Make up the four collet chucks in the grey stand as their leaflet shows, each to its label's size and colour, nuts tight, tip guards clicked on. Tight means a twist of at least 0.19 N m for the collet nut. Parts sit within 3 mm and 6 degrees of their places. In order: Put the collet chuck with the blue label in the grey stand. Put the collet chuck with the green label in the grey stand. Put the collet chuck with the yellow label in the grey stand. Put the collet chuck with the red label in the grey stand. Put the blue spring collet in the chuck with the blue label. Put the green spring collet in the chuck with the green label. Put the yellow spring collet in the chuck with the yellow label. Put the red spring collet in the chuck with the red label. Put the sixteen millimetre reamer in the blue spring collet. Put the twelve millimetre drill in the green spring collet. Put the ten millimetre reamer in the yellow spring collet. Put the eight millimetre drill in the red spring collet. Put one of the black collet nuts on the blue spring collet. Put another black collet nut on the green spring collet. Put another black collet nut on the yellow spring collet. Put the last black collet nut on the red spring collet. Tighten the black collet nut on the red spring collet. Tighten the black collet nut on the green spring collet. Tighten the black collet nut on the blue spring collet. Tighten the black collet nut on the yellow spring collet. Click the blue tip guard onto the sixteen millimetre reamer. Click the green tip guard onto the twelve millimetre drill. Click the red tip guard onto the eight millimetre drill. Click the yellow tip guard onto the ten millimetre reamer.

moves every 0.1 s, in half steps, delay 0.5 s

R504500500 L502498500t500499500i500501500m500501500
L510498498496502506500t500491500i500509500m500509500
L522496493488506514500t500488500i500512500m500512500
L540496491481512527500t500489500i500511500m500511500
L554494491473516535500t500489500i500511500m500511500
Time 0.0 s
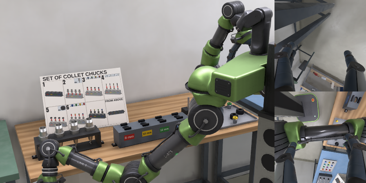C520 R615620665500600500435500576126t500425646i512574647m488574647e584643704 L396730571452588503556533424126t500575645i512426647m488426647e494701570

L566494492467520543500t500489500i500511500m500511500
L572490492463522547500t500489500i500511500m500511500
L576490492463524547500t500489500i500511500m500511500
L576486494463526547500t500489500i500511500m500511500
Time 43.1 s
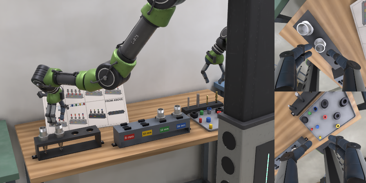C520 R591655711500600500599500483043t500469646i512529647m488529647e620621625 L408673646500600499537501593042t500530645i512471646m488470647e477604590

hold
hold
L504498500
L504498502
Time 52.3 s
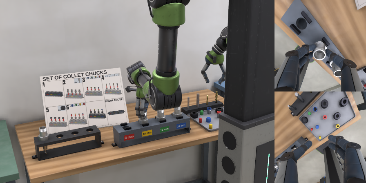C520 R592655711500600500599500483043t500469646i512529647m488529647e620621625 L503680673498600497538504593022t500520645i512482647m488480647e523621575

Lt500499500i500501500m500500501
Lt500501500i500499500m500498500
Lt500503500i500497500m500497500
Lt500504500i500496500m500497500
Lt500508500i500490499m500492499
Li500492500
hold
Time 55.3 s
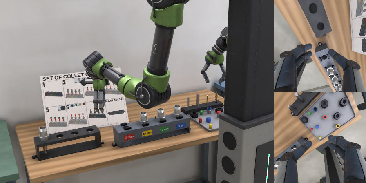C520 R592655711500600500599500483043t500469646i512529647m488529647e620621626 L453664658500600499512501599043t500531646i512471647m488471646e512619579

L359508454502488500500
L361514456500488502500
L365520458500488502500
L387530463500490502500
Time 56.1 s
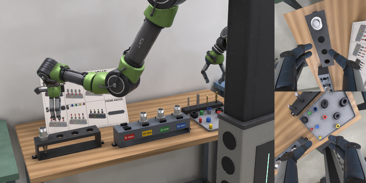C520 R591655711500600500599500483043t500469646i512529647m488529647e620621625 L406666644501600500494500600043t500531646i512471647m488471646e486610586

hold
hold
hold
hold
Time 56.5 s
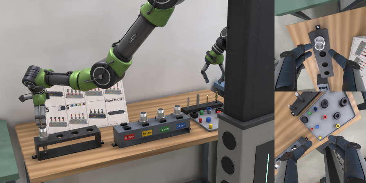C520 R591655711500600500599500483043t500469646i512529647m488529647e620621625 L392672640500600500490500599043t500531646i512471647m488471646e473601588

hold
hold
L504498502
hold
hold
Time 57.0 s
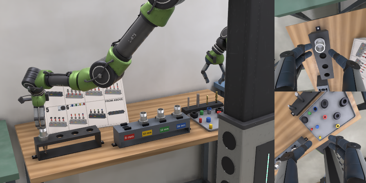C520 R591655711500600500599500483043t500469646i512529647m488529647e620621625 L392673639500600500489500599043t500531646i512471647m488471646e472601588

hold
L502514498t500499500i500501500
L500532496t500495499i500503499m500503500
L500546496t500498500i500502500m500502500
L500546498t500496499i500504500m500503500
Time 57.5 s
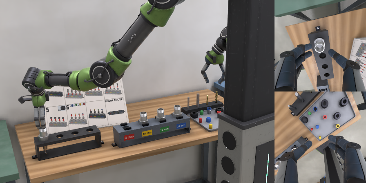C520 R591655711500600500599500483043t500469646i512529647m488529647e620621625 L392673640500600500489500599043t500531646i512471647m488471646e472601588

L502532498t500501500i500500501m500501500
Li500499500
Li500499500m500499500
hold
hold
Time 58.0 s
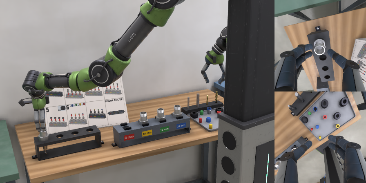C520 R591655711500600500599500483043t500469646i512529647m488529647e620621625 L392677639500600500489500599038t500528645i512473646m488472646e471600589

hold
Lt500496500i500505500m500504500
hold
Lt500495500i500505500m500504500
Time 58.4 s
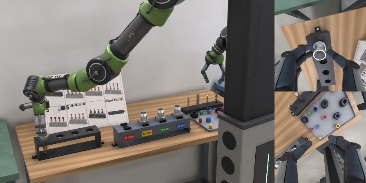C520 R591655711500600500599500483043t500469646i512529647m488529647e620621625 L392682639500600500489500599038t500528645i512473647m488473646e469598589

Lt500495500i500505500m500504500
Lt500496500i500505500m500504500
Lt500495500i500505500m500504500
Lt500501500i500502500m500504500
Lt500496499i500504499m500502500
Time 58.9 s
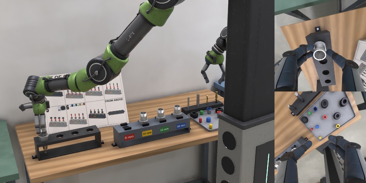C520 R591655711500600500599500483043t500469646i512529647m488529647e620621625 L392682639500600500489500599032t500525645i512477647m488476646e469598589

Lt500489496i500509497m500508498
Lt500481492i500514494m500512495
Lt500481492i500515494m500514495
Lt500481492i500515494m500514495
Lt500482493
hold
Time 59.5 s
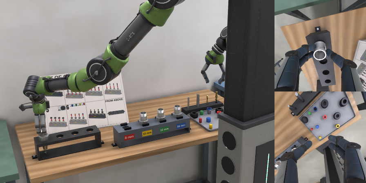C520 R591655711500600500599500483043t500469646i512529647m488529647e620621625 L392682639500600500489500599024t500521645i512481647m488480647e469598589

hold
hold
hold
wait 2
L502478498
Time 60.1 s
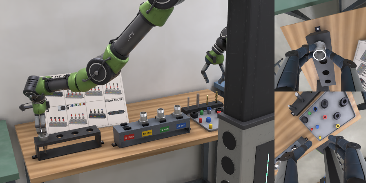C520 R591655711500600500599500483043t500469646i512529647m488529647e620621625 L392682639500600500489500599022t500520645i512482646m488480646e469598589

L502456498
L502422500500498500500
L504398500
L510388502498496500500
L518392504498498500500
L548410511
L579428520
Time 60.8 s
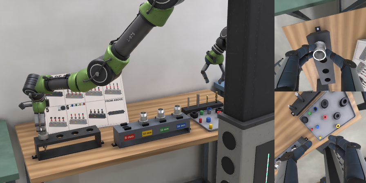C520 R591655711500600500599500483043t500469646i512529647m488529647e620621625 L392678639500600500489500599022t500520645i512482646m488480646e470599589

L611450527498500498500
L627462533
L637472534
L641478536
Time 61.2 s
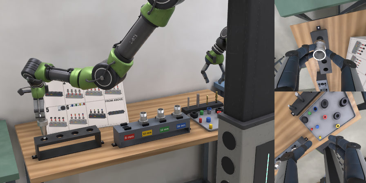C520 R591655711500600500599500483043t500469646i512529647m488529647e620621625 L393662640500600499488501599022t500520645i512482646m488480646e474602588

L641484536
L641488536
L641490534498500498500
L641492534
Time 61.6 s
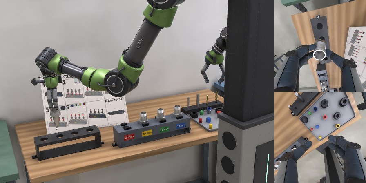C520 R591655711500600500599500483043t500469646i512529647m488529647e620621625 L410654644500600499488501599022t500520645i512482646m488480646e485609586

L641496534
L641500536
L639504536
L637508534
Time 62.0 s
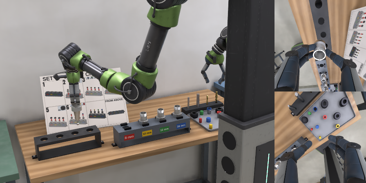C520 R591655711500600500599500483043t500469646i512529647m488529647e620621625 L432652651500600498488502599022t500520645i512482646m488480646e500616584

L635514532
L627522531500500500500
L601538523
L568554516
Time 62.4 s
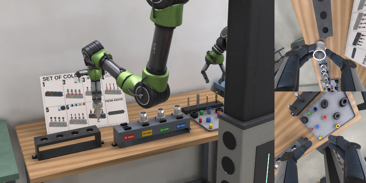C520 R591655711500600500599500483043t500469646i512529647m488529647e620621625 L455652657500600497488503599022t500520645i512482646m488480646e512619580

L536568509
L516576502
L504572498
L502562498
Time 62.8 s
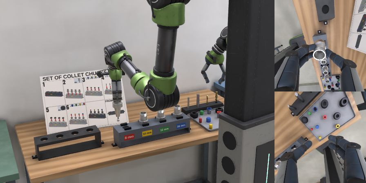C520 R592655711500600500599500483043t500469646i512529647m488529647e620621625 L476655663500600497488503599022t500520645i512482646m488480646e520621575

L502540498
L502520498500500500500
hold
hold
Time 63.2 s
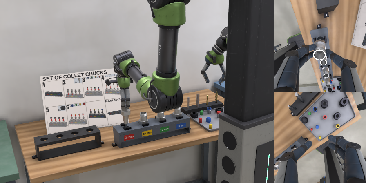C520 R592655711500600500599500483043t500469646i512529647m488529647e620621626 L482666664500600497488503599022t500520645i512482646m488480646e523621572

hold
hold
hold
L500498496m500515495
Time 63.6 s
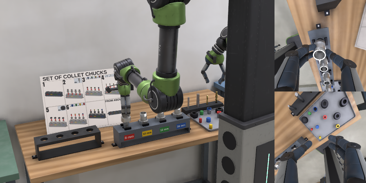C520 R591655711500600500599500483043t500469646i512529647m488529647e620621626 L482673664500600497488503599022t500520645i512482646m488480646e523621571

hold
hold
L500496498
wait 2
L498498498
L498502498500498500500
L496506498502496500500
L498510496502494500500
L500510496
L500510496502496502500
